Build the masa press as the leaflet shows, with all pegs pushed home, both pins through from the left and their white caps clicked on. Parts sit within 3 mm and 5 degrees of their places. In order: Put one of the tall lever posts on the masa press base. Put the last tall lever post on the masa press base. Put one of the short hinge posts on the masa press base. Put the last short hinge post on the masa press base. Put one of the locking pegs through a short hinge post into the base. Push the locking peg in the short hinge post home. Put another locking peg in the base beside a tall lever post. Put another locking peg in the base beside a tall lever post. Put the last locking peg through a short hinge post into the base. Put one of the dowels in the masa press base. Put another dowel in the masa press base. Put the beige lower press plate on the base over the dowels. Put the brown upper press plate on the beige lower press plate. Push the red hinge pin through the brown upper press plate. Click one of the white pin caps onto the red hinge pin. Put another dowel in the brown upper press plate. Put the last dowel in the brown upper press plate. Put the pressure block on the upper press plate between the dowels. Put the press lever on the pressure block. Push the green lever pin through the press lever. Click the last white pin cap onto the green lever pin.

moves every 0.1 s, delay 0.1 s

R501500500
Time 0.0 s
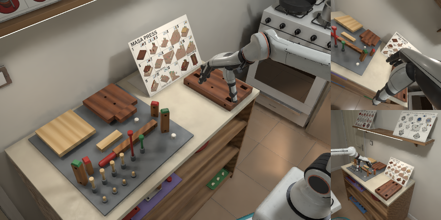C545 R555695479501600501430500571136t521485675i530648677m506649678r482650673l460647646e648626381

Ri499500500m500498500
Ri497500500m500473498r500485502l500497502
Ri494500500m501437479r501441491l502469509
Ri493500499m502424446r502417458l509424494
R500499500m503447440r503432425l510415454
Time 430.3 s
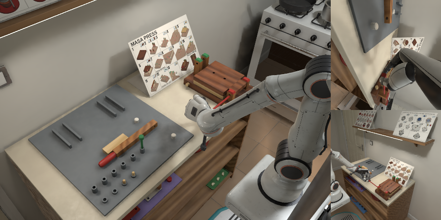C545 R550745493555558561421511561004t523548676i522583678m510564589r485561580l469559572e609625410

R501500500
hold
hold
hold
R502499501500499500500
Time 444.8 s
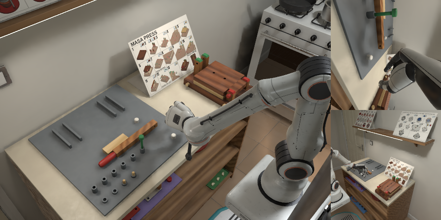C545 R522743476537562569411502546021t521536677i522596678m509562605r486557594l470556584e602626409

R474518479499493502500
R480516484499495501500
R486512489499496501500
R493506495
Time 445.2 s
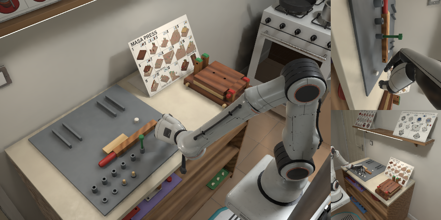C545 R511750468530563572407500538021t521536677i522596678m509562605r486557594l470556584e592628409

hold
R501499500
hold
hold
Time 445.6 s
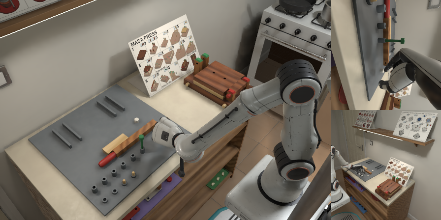C545 R510751467528563572407500537021t521536677i522596678m509562605r486557594l470556584e592628409

R500499503500498500500
R498499507500496500500
R496498512500494500500
R494497515500493500500
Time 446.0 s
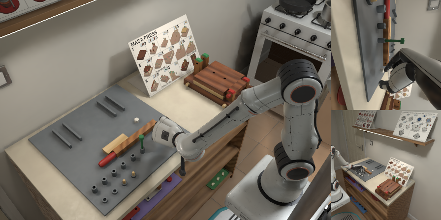C545 R509751469526563573406500533021t521536677i522596678m509562605r486557594l470556584e593628410

R492497517500491501500
R492497518500490501500
R493502516500492501500
R493507514500495501500
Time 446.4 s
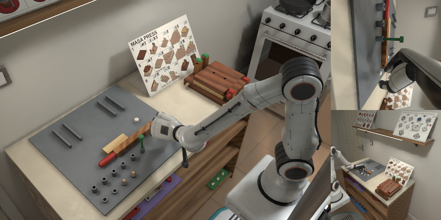C545 R505750476516563576402500521021t521536677i522596678m509562605r486557594l470556584e594628412

R496512510
R499514507
R501512504
R502509503
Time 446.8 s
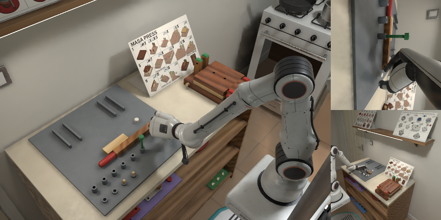C545 R503756480514564576402500518021t521536677i522596678m509562605r486557594l470556584e588629414

hold
hold
R501499500
hold
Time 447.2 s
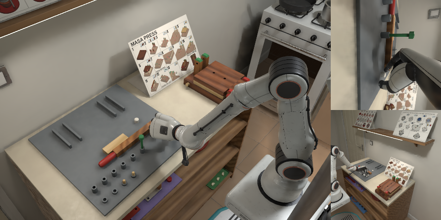C545 R503758481514563576402500518021t521536677i522596678m509562605r486557594l470556584e587630415

hold
R501499501
R500500501
R500501501
R499501501
R499500502
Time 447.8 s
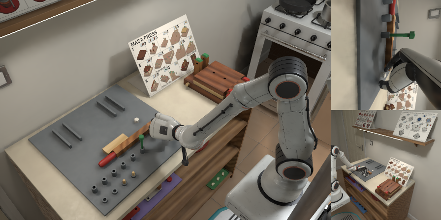C545 R503758481514563576402500518021t521536677i522596678m509562605r486557594l470556584e586630415

R499500502
R500501501
R500500501
hold
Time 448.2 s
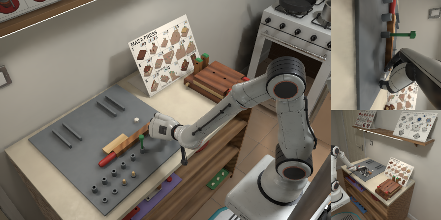C545 R502758482514563576402500518021t521536677i522596678m509562605r486557594l470556584e586630415

hold
R501500500
hold
Rt500505499i499497500
Rt500507499i499495500
Ri500495500
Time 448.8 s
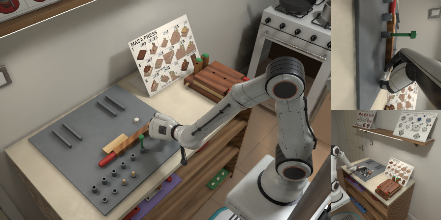C545 R502758482514563576402500518018t521539677i521595678m509562605r486557594l470556584e585630415

Rt500504500i501494500
Rt500503500i501494500
Rt500503500i500494500
Rt500503500i500494500
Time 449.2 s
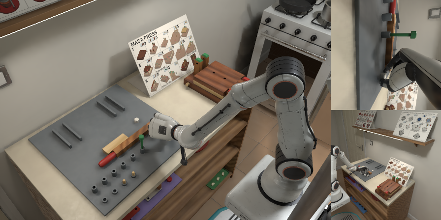C545 R502759482514563576402500518009t521544676i522587678m509562605r486557594l470556584e585630415

Rt500504500i500494500
Rt500504499i501495498
Rt501512496i502488495m500500496r500500496l500500497
Rt502520493i503480492l501501496
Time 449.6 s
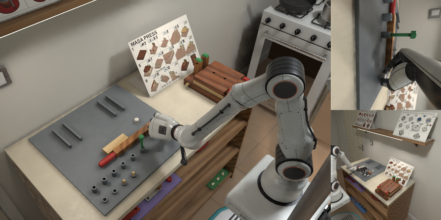C545 R502758482514563576402500518006t521545677i522584678m509562605r486557594l470556584e585630415

Rt502522493i503480493m500500495r500500496
Rm500500495r500500496l501501496
Rr500500496
Rm500500496r500501496l500501497
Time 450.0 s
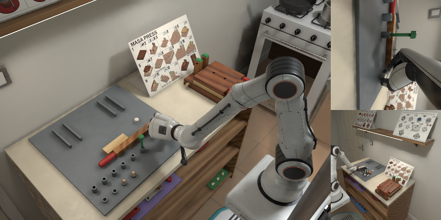C545 R502759482514563576402500518005t521547676i522583678m509562599r486557588l470557579e585630415

Rm500500496r500501496l500501497
hold
Rm500500496r499501496l500501497
hold
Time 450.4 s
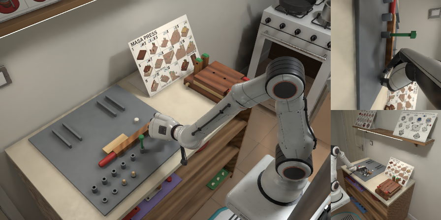C545 R502759482514563576402500518005t521547676i522583678m509563595r486558583l470558575e585630415

Rm500500496r500501497l500501498
Rm500501497r500502498
hold
hold
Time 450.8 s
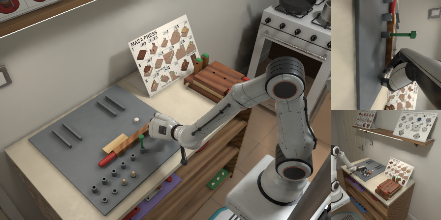C545 R502758482514563576402500518005t521547676i522583678m509564590r486560580l469559573e585630415

R502490500
R504480500
R506471501499502500500
R509468506497505499500
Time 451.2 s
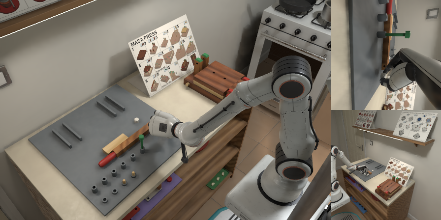C545 R503751482514564576402500519005t521547676i522583678m509564590r486560580l469559573e592628414

R514469513496510499500
R519473520495514499500
R522476525494516499500
R523478526493517499500
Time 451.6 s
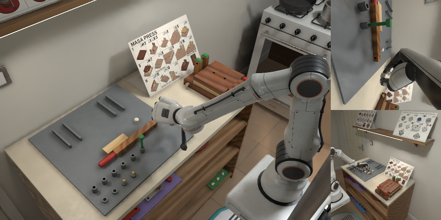C545 R511740489528569567407503535005t521547676i522583678m509564590r486560580l469559573e601626412

R525478527493519499500
R526480527494518499500
R526481528494518499500
R526481529493517499500
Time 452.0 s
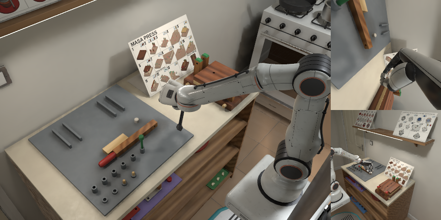C545 R522732500544575550419509558005t521547676i522583678m509564590r486560580l469559573e603626413

R528482530492516500500
R532482530491513502500
R538483531489510505500
R543484532488507507500
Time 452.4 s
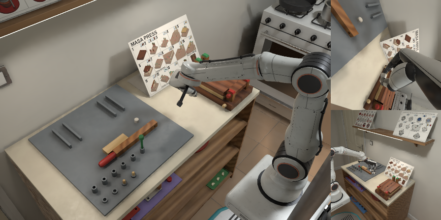C545 R536725512549582528431516571005t521547676i522583678m509564590r486560580l469559573e606626415

R544486533487505509500
R545486534486504510500
R545486534487503511500
R545487534487503511500
